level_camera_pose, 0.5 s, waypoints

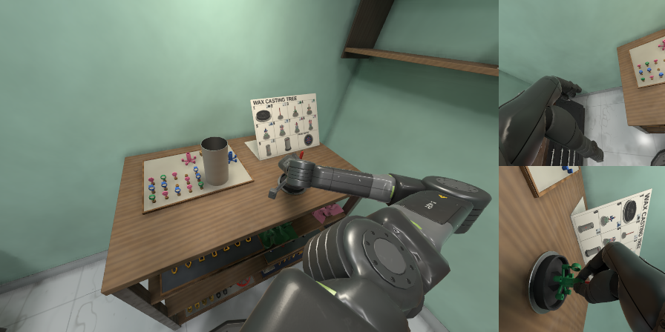R 204 445 496, 54 75 37, -47 -9 88, 0, tips 14 40 124, 17 51 126, 6 45 63, -10 43 56, -22 42 51. L -283 20 90, 0 100 -1, 75 0 -66, 96, tips 15 12 123, 21 -106 124, 4 -106 125, -13 -107 122, -28 -104 102. Head -49 37. Camera 531, 4 64 77, 100 -6 0
R551611374554575537453491588000t500500500i500500500m500500500r500500500l500500500 L429505273500600499575500434096t500500500i500500500m500500500r500500500l500500500 E500500

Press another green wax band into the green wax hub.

R551612374554575537453491588000t502508498i501495498m500500502r500500501l501499501
